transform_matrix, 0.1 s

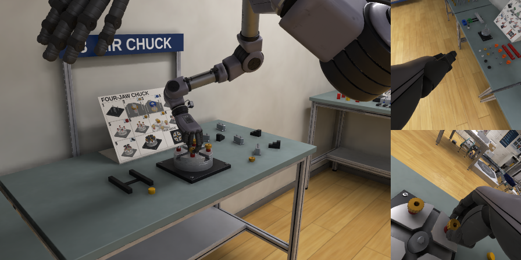R 182 -357 956, 0 0 -100, -45 89 0, 19, tips 15 28 124, 22 62 126, 5 63 125, -12 43 56, -28 40 51. L 447 331 1402, -6 -50 -87, -78 -52 35, 29, tips 55 -104 74, 30 -143 97, 5 -154 102, -20 -144 98, -44 -119 89. Base. Camera 452 823 1410, -22 -93 -30, -97 23 1
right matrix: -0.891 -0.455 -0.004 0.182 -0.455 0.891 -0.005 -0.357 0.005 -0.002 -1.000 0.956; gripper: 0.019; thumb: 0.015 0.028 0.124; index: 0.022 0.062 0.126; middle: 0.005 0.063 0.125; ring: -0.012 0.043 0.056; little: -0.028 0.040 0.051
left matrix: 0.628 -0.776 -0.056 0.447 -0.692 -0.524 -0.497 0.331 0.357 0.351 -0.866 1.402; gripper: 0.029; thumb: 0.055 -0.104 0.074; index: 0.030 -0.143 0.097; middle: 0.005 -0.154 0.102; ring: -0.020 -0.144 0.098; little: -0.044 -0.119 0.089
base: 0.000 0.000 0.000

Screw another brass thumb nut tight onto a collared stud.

right matrix: -1.000 -0.018 0.002 0.181 -0.018 1.000 -0.006 -0.355 -0.002 -0.006 -1.000 0.955; gripper: 0.005; thumb: 0.018 0.050 0.117; index: 0.021 0.050 0.121; middle: 0.005 0.054 0.121; little: -0.028 0.041 0.051
left matrix: 0.628 -0.776 -0.056 0.447 -0.692 -0.524 -0.496 0.331 0.356 0.350 -0.866 1.402; index: 0.031 -0.143 0.097; middle: 0.005 -0.153 0.102; little: -0.044 -0.122 0.086
